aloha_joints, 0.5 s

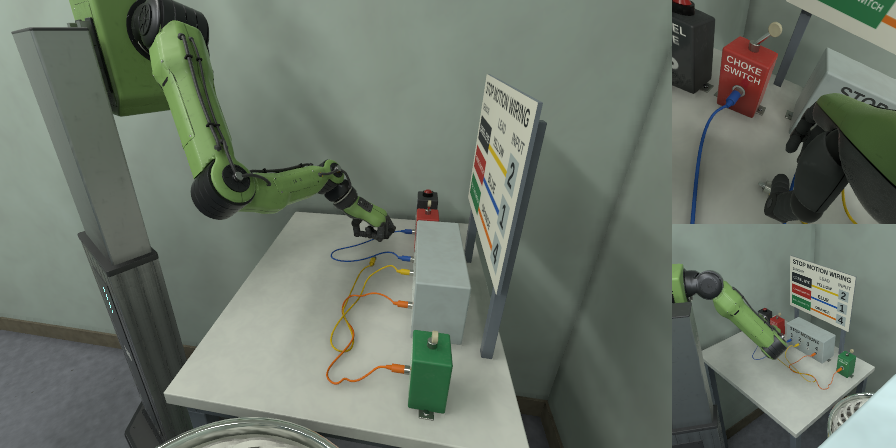R joints -19 39 106 -63 85, 391 -421 928, 19 8 -98, 49 -87 3, 16, tips 17 25 107, 17 69 108, 6 43 74, -10 40 66. Torso joints 886. Base. Camera -274 -969 1406, 62 64 -45, 71 -70 -2
[-0.335, 0.679, 1.846, -1.103, 1.491, 0.17, 0.017, 0.025, 0.107, 0.017, 0.069, 0.108, 0.006, 0.043, 0.074, -0.010, 0.040, 0.066, 0.886, 0.000, 0.000, 0.000]

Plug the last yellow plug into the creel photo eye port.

[-0.278, 0.619, 1.756, -1.059, 1.432, 0.17, 0.017, 0.025, 0.107, 0.017, 0.069, 0.108, 0.006, 0.044, 0.073, -0.010, 0.041, 0.066, 0.886, 0.000, 0.000, 0.001]
